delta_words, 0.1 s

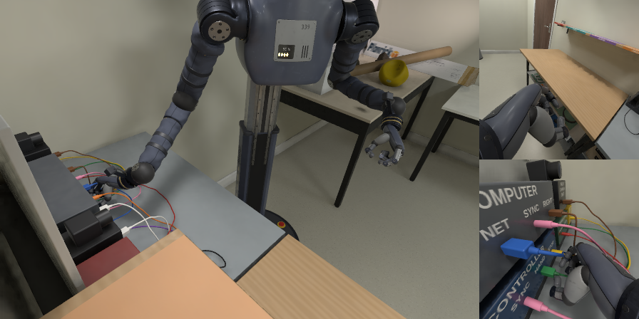R -458 732 706, -50 74 -44, -72 -8 69, 10, tips 18 29 106, 17 65 108, 6 44 74, -10 40 66, -21 39 59. L 457 518 732, -68 64 -35, -45 0 89, 11, tips 18 -29 107, 17 -65 108, 6 -43 74, -10 -40 66, -21 -39 59. Base. Camera 786, 4 59 81, 100 -6 0

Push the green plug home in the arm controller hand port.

R right 2 up 4 tipaway 0 open 1t500499500i500500500m500500500r500500499l500500500 L right 0 open 1t500500500i500500500m500499499r500500500l500500499 B500500500
